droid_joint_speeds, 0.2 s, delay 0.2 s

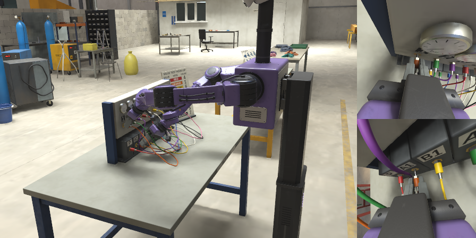R joints 84 9 53 67 27 25 -61, 660 19 71, 64 37 -67, 0 -88 -48, 15. L joints 87 27 78 77 44 54 -124, 702 89 200, 64 -15 -76, 0 -98 20, 15. Torso joints 840. Base. Camera -212 1411 729, 41 -86 -30, -91 -42 -2

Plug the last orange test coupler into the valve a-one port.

[-0.01, -0.13, -0.10, -0.26, 0.29, -0.18, -0.09, 1.00, -0.02, -0.04, 0.01, -0.08, 0.04, -0.03, -0.05, 1.00, 0.000, 0.000, 0.000, 0.00]
